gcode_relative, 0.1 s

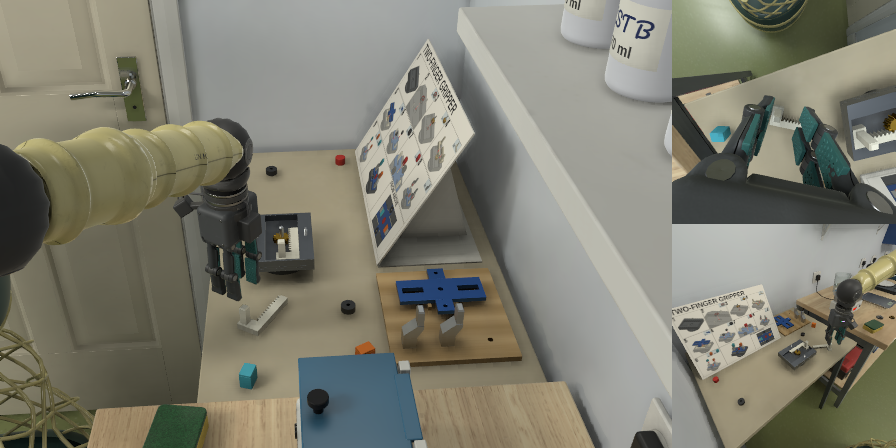R 579 -157 42, 0 0 -100, 66 75 1, 36. Camera 577 -1078 774, 14 81 -57, 98 -18 0

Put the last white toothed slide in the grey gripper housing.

G91 G1 X-0.9 Y-1.3 Z-4.3 A0.1 B-0.1 C0.5 S36.1
